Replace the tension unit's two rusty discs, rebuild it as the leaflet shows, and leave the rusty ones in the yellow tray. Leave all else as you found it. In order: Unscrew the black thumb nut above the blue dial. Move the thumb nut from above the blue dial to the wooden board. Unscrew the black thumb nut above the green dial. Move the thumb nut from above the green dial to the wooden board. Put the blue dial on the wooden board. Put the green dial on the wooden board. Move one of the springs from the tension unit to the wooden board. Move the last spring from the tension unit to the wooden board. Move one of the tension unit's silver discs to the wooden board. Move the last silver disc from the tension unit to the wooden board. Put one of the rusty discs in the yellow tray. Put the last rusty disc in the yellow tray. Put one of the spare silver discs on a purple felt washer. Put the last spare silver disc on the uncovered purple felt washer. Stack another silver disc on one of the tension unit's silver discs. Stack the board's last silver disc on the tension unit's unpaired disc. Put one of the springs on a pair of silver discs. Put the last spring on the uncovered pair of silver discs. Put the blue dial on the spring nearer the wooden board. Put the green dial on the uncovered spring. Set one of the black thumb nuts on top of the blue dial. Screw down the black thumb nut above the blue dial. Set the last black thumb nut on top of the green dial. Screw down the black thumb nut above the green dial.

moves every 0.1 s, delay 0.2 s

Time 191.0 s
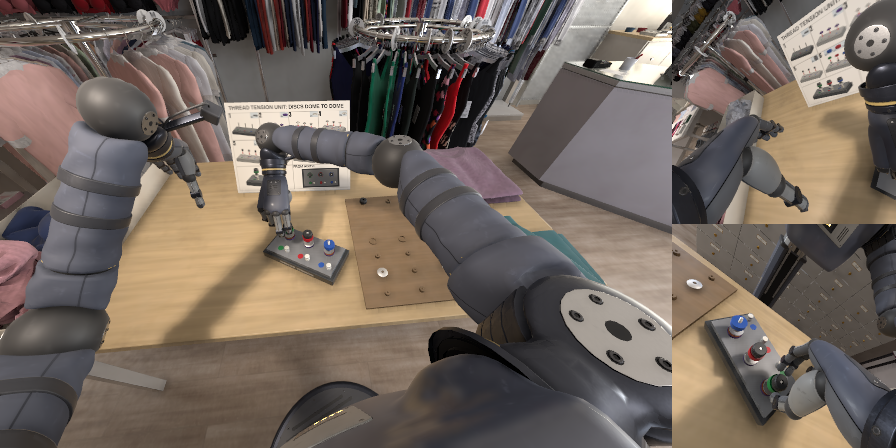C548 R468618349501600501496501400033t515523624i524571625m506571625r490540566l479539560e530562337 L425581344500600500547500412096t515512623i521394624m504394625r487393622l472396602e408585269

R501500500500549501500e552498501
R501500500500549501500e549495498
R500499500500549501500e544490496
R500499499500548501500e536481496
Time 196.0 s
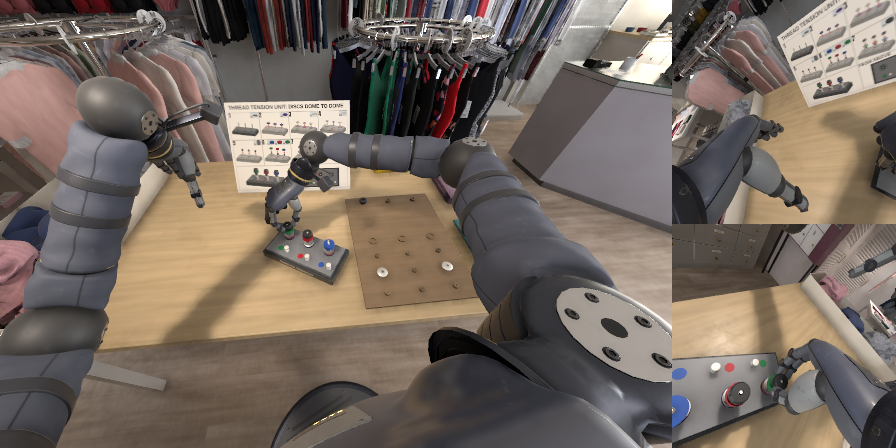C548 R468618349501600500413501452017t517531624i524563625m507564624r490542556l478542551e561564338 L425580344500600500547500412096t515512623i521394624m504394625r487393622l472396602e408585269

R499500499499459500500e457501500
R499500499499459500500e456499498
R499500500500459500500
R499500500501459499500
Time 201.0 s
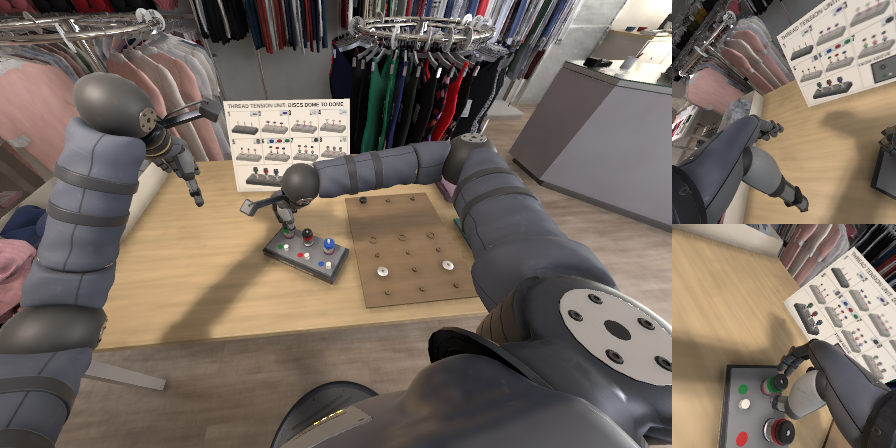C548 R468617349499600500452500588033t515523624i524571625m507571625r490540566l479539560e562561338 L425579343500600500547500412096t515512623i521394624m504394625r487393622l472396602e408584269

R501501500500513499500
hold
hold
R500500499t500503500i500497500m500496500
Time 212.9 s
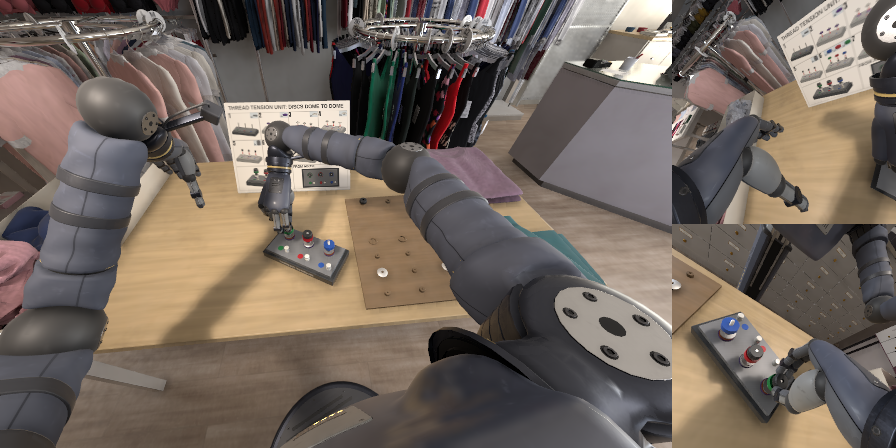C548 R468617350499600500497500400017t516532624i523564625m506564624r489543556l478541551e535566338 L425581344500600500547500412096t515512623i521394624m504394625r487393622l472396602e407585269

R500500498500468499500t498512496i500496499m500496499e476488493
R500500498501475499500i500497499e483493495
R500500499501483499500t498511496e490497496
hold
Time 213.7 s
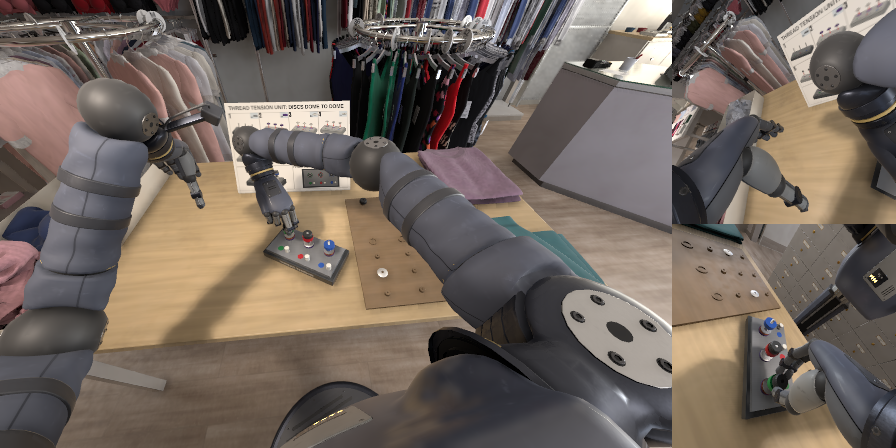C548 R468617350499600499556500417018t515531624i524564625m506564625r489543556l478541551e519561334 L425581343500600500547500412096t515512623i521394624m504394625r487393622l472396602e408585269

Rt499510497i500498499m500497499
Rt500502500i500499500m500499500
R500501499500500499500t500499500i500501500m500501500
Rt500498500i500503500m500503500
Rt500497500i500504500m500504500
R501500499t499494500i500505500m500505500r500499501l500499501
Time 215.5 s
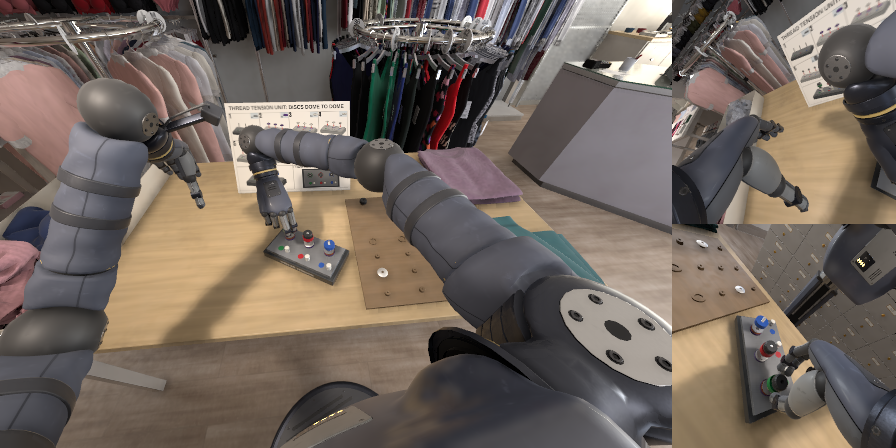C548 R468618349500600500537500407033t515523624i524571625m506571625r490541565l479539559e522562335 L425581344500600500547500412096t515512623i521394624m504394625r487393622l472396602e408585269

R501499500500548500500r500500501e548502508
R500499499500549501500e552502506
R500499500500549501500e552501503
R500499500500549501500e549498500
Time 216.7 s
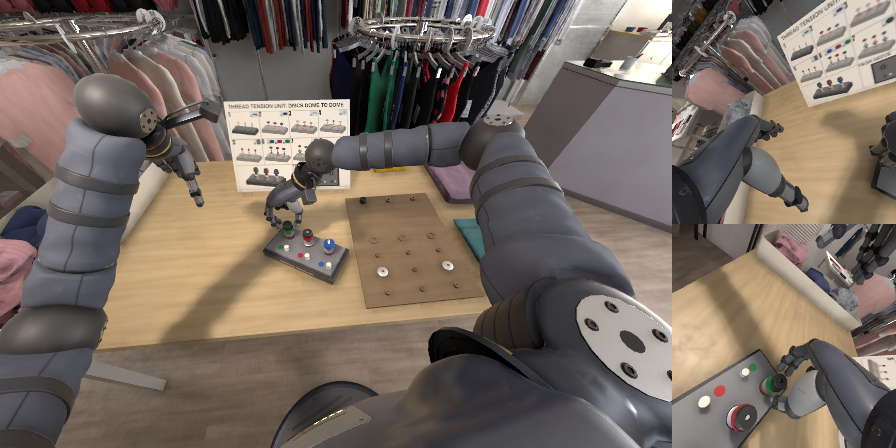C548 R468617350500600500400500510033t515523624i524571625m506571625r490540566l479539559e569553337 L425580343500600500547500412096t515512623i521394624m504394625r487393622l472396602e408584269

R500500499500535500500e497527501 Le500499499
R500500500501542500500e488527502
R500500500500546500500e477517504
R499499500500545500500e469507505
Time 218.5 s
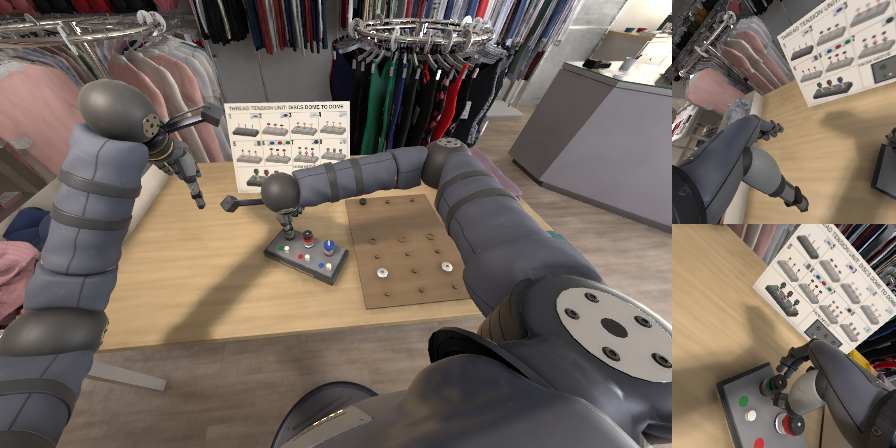C548 R468618350500600500481500598026t515527624i524569626m506567625r490540566l479539559e553564339 L425581344500600500547500412096t515512623i521394624m504394625r487393622l472396602e408585269

Rt501515496i499494498m500494498r500500497l501501497
Rt501515496i500494499m500495499r500500497l501501497
R499499501
Rm500495499r500500497l500500498
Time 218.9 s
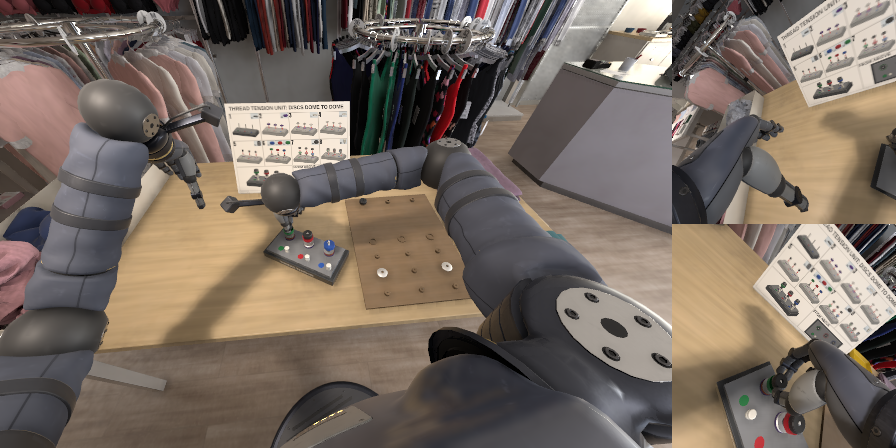C548 R468618349500600500480500598018t515531624i523565624m506563624r490540563l479540556e553564339 L425581344500600500547500412096t515512623i521394624m504394625r487393622l472396602e408585269

R499498501500498500500i499494498m500495498r500501497l500500498
R499498501500491500500l500500498
R499499501500483500500i499495498m500496498r500501497l500501498
R500499501500474500500
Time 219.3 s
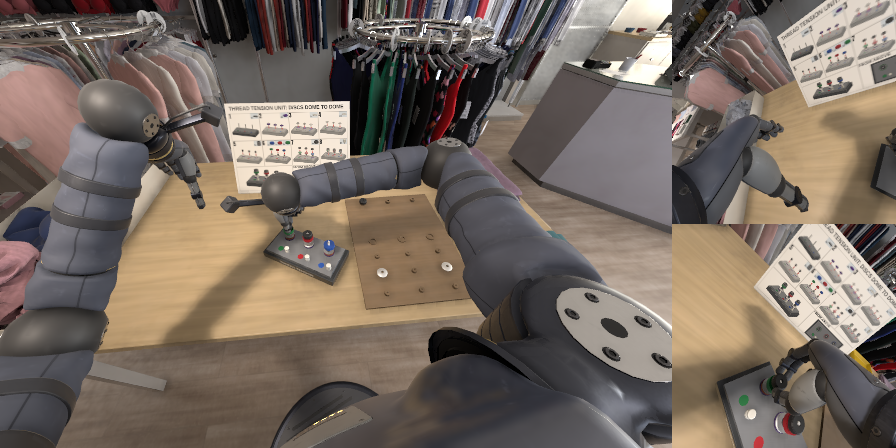C548 R468618349500600500478500597018t515530624i523564625m506562624r490541559l479540553e553564339 L425581344500600500547500412096t515512623i521394624m504394625r487393622l472396602e408585269

R500499501500467501500
R500499501500462501500r500501499l500501499e529493496
R500499501500460500500
R499498500500459500500
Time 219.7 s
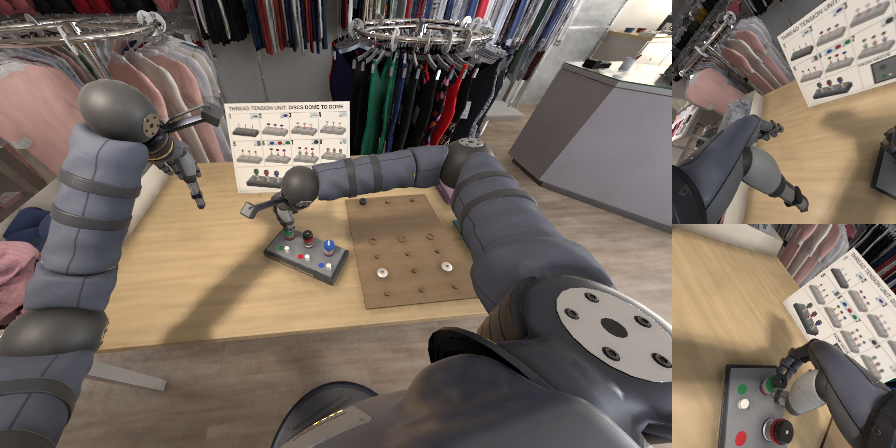C548 R468618349500600500440500580018t515531624i523564624m506562624r490542557l478541552e562563338 L425581344500600500547500412096t515512623i521394624m504394625r487393622l472396602e407585269

R499499500499460501500
R500499500499461501500t502516495i499493498m500494498r500501499
R500499500500462501500
R499499500500462501500
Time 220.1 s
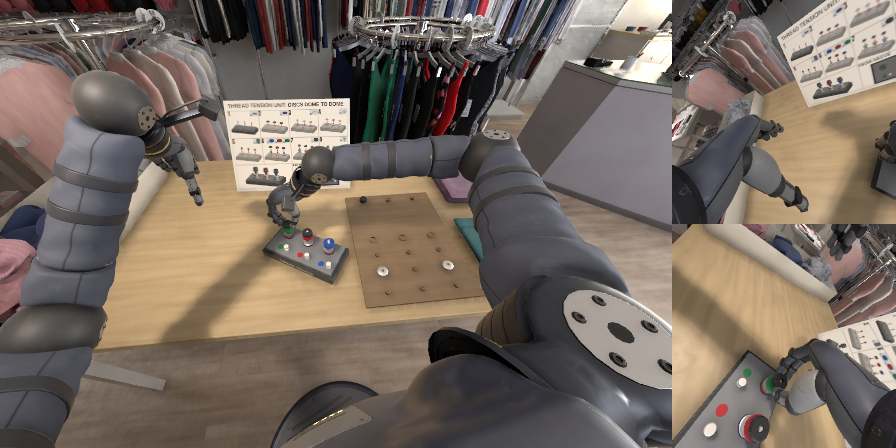C548 R468616349501600500405501531017t515531624i523565624m506563624r490542556l478542551e570559337 L425579344500600500547500412096t515512623i521394624m504394625r487393622l472396602e407584269

R499499499500462500500e485507503
R500500499500461500500e480508503
R500501499500460500500e474509504
R500501499500461500500e470508504
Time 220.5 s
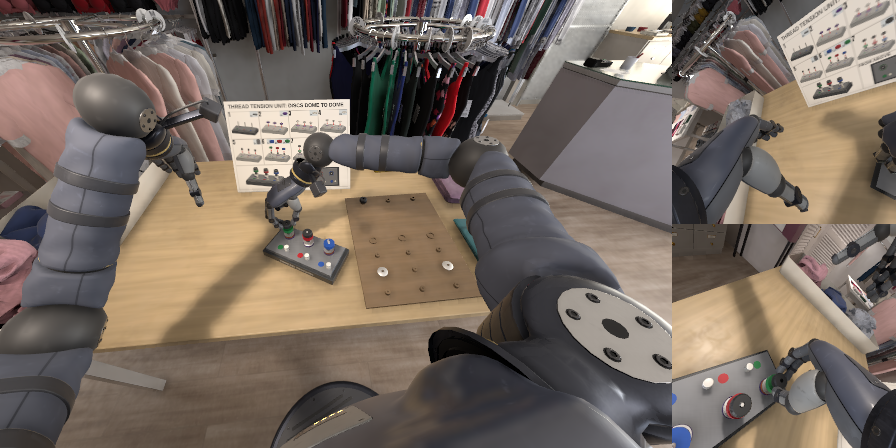C548 R468617350501600500404501474017t516532624i523565625m506562624r490543556l478542551e567563337 L425580344500600500547500412096t515512623i521394624m504394625r487393622l472396602e407585269

R499500499500465500500e470505503
R500499499500473500500e474502502
R501499499500482500500e482500501
R500499499500491500500
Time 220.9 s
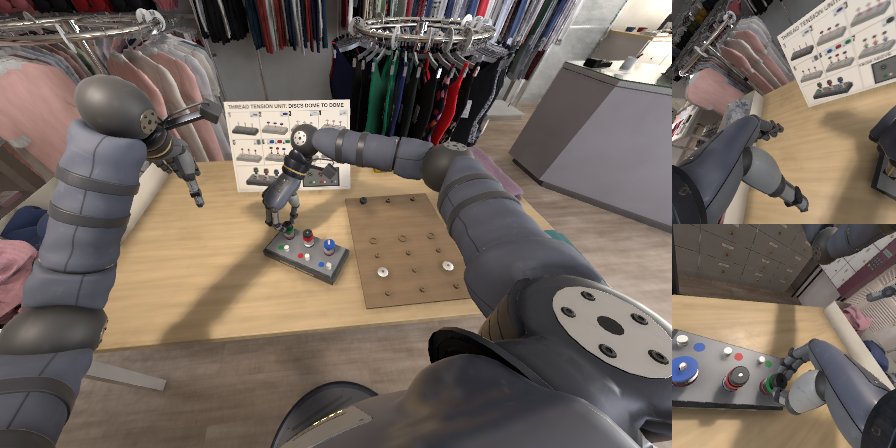C548 R468617349500600500432500427017t515531624i523565624m506562624r490543556l478542551e555566339 L425580343500600500547500412096t515512623i521394624m504394625r487393622l472396602e408585269

hold
hold
R500497499
R500496499
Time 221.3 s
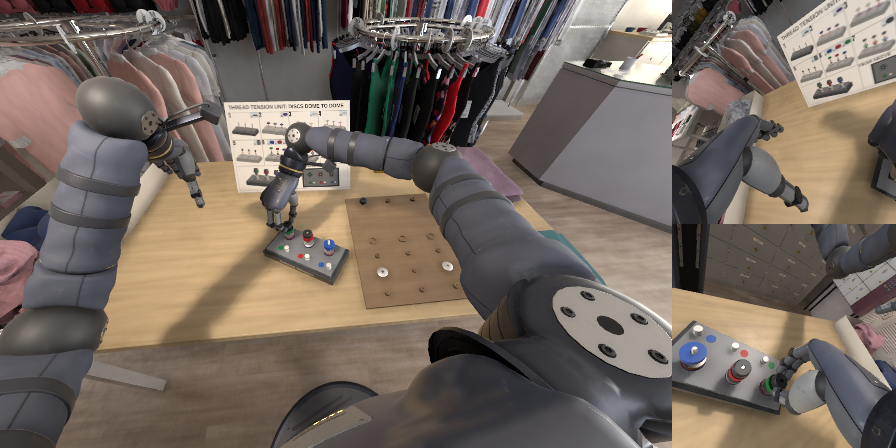C548 R468617349500600499441499419017t515531624i523565624m506562624r490543556l478542551e550566339 L425580344500600500547500412096t515512623i521394624m504394625r487393622l472396602e408585269

R500495499
R501493500
R500492500
R500491500
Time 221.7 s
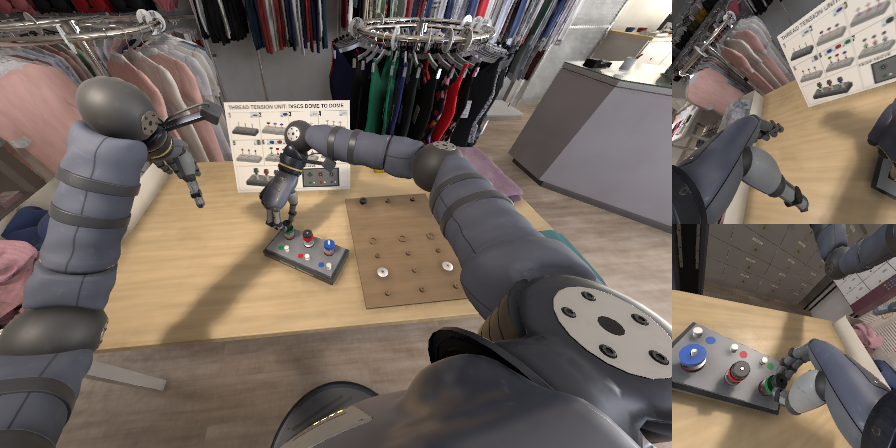C548 R468615349500600500441500419017t515532624i523565624m506562624r490543556l478542551e550566339 L425580343500600500547500412096t515512623i521394624m504394625r487393622l472396602e408585269

R502488500
R505486501
R507489503500504500500
R508494505500509500500
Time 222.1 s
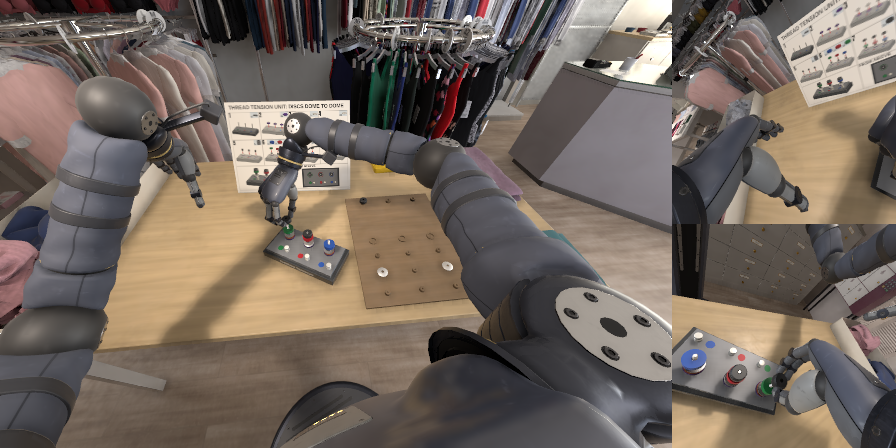C548 R468610349500600500441500419017t515532624i523565624m506562624r490543556l478542551e551564339 L425580344500600500547500412096t515512623i521394624m504394625r487393622l472396602e408585269

R512498507500512500500
R517501509500514500500
R520503510500515500500e528498496
R520503511500517500500e528497495
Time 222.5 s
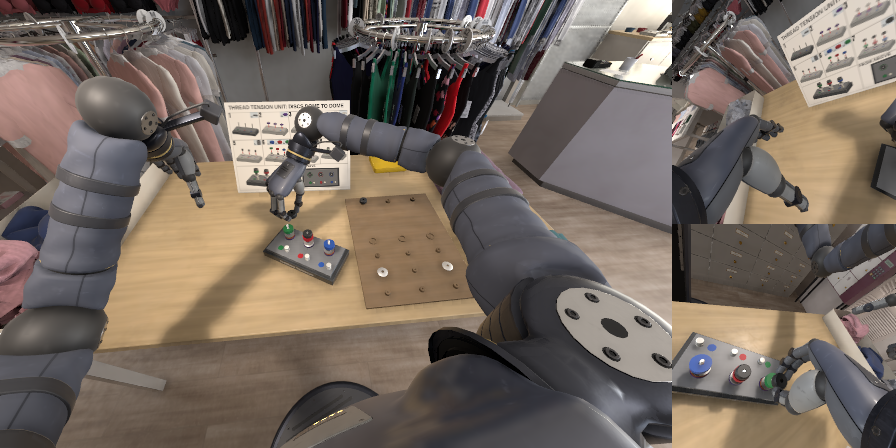C548 R473608352500600500430500428017t515532624i523565624m506562624r490543556l478542551e557563339 L425580344500600500547500412096t515512623i521394624m504394625r487393622l472396602e408585269

R520502511500517500500e528498494
R520502510500517500500e528499493
R520501511500517500500e527498492
R520500512500517500500
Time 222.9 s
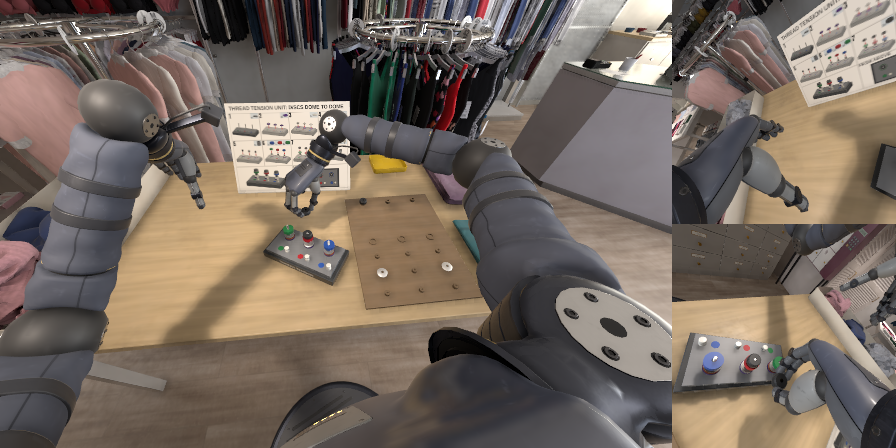C548 R482610357500600500414500448017t515532624i523565624m506562624r490543556l478542551e569562337 L425581344500600500547500412096t515512623i521394624m504394625r487393622l472396602e408585269

R521501512500517500500
R520501511500517500500
R520501512500517500500
R521501513500517500500
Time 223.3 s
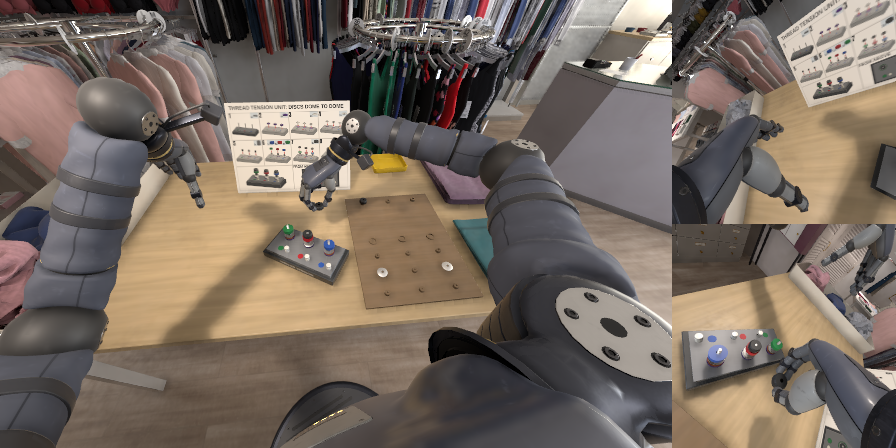C548 R491610362500600500404500473017t515532624i523565624m506562624r490543556l478542551e580562333 L425581344500600500547500412096t515512623i521394624m504394625r487393622l472396602e408585269

R522501512500517500500
R521501511500517500500
R520501511500518500500
R520502511500518500500
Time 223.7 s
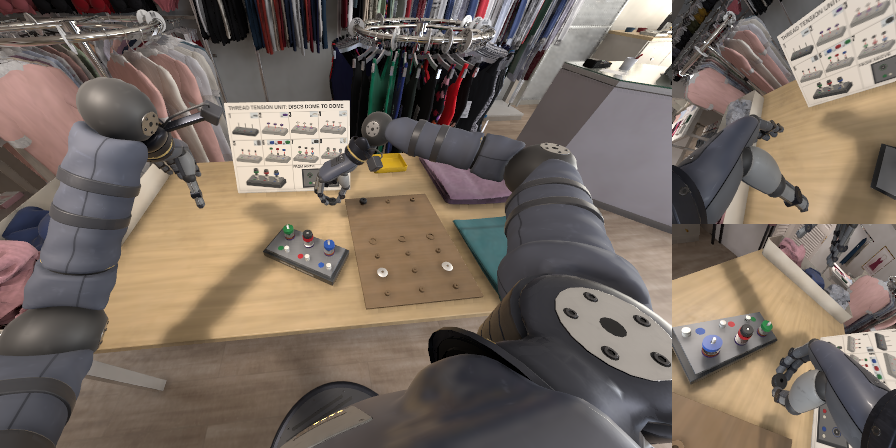C548 R500611368500600500400500499017t515532624i523565624m506562624r490543556l478542551e590561329 L425581344500600500547500412096t515512623i521394624m504394625r487393622l472396602e408585269

R521502511501517500500
R522501511500517500500e516494489
R521500512500517500500
R520500513500517500500
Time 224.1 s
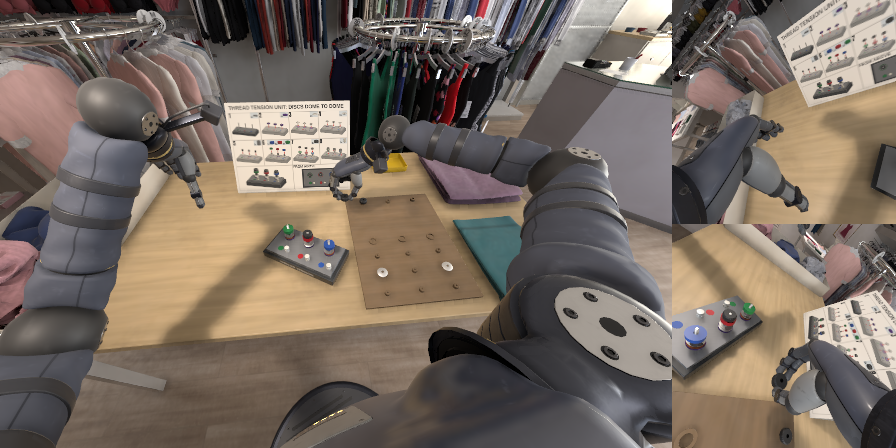C548 R509612373500600500403500526017t515532624i523565624m506562624r490543556l478542551e597560324 L425581344500600500547500412096t515512623i521394624m504394625r487393622l472396602e408585269

R520501513500517499500
R520502512500517499500
R520502511501517500500
R520502510501517500500
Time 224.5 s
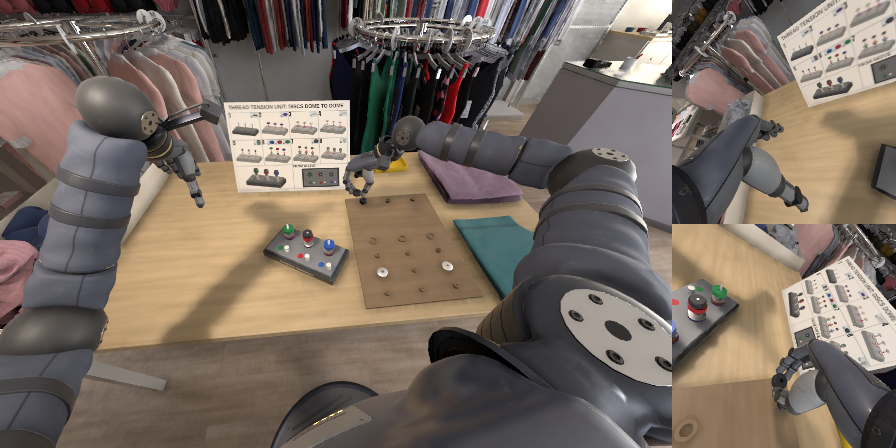C548 R519612378500600500414500551017t515532624i523565624m506562624r490543556l478542551e602558320 L425580344500600500547500412096t515512623i521394624m504394625r487393622l472396602e408585269

R520502510500517500500
R521503511500517500500
R520504512500517500500
R519504511500517500500
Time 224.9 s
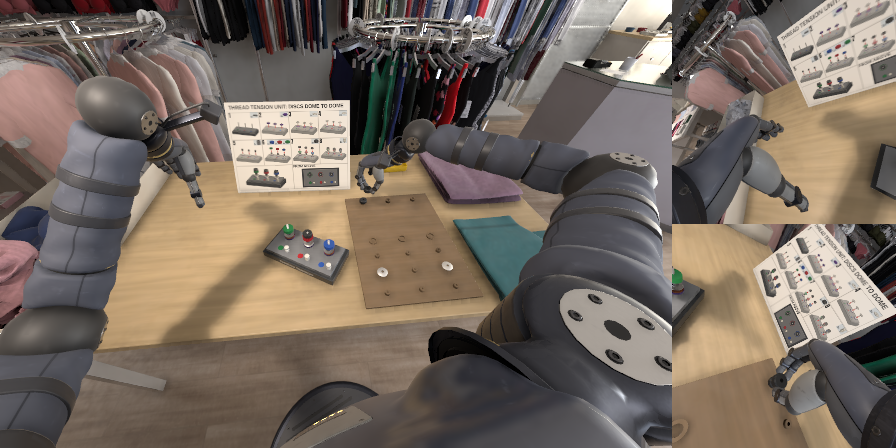C548 R528613383500600500430500571017t515532624i523565624m506562624r490543556l478542551e606558316 L425580344500600500547500412096t515512623i521394624m504394625r487393622l472396602e408585269

R518505510500517499500
R517506509500516499500
R516508509500515500500
R516511509500513500500
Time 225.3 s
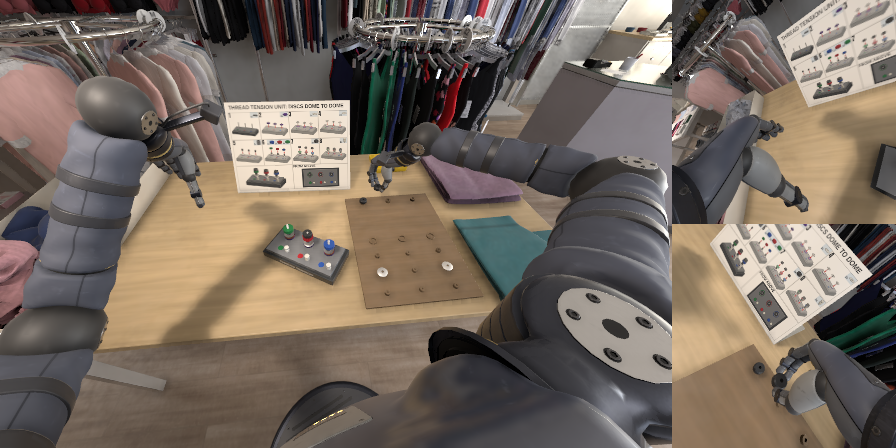C548 R536615388500600500451500587017t515532624i523565624m506562624r490543556l478542551e608558314 L425580344500600500547500412096t515512623i521394624m504394625r487393622l472396602e407585269

R516517509500510499500
R516522508501509499500
R513521506501507500500
R511517503500505500500i499493499m499493497
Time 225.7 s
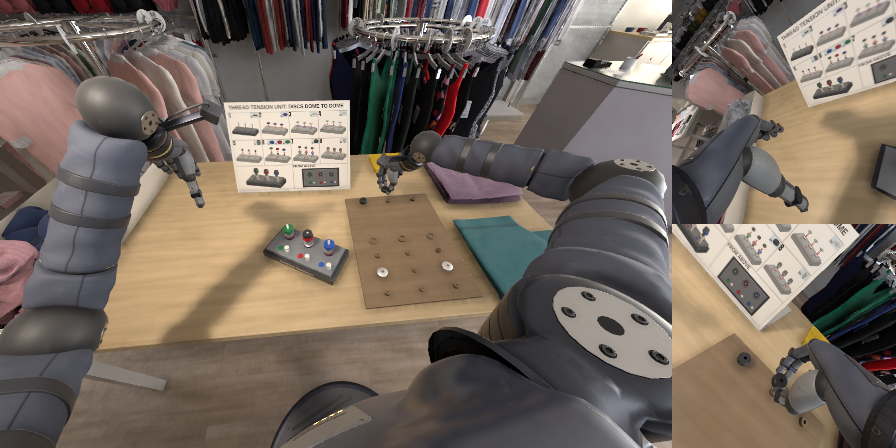C548 R543621392500600500468500595017t515532624i523565625m506562624r490543556l478542551e609559314 L425580344500600500547500412096t515512623i521394624m504394625r487393622l472396602e408585269

R507511502500504500500
R503507501
R501503501500501500500t502514496
R500501500t501513496m500494498
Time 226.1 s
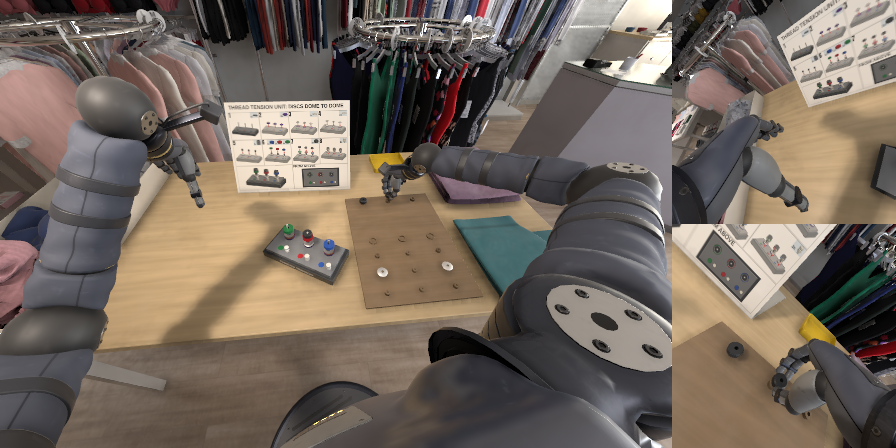C548 R547628394500600500475500597017t516532624i523565625m506562624r490543556l478542551e609561314 L425580344500600500547500412096t515512623i521394624m504394625r487393622l472396602e407585269

Rt501512497i499493498
Rt501511497i499494498m500495498
Rt501510497
R500501500i500495499
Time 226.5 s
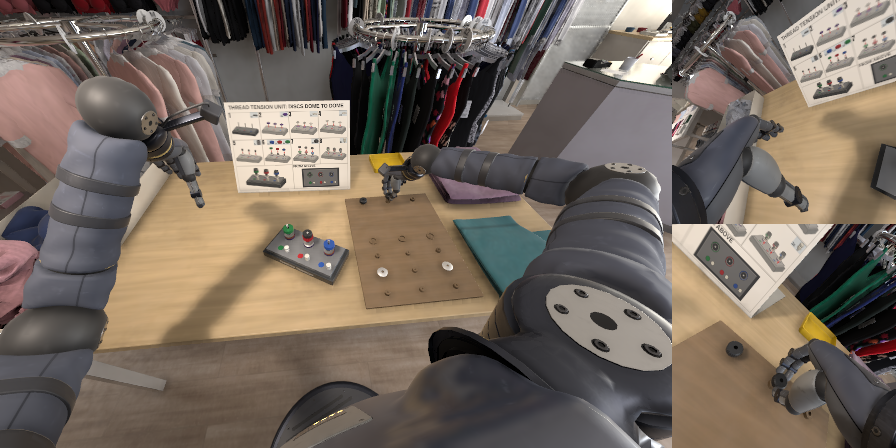C548 R548629394500600500476500597017t516532624i523565625m506562624r490543556l478542551e608561314 L425580344500600500547500412096t515512623i521394624m504394625r487393622l472396602e408585269

R501503501m500496498e499497501
R501504501
R500503500
R500504500
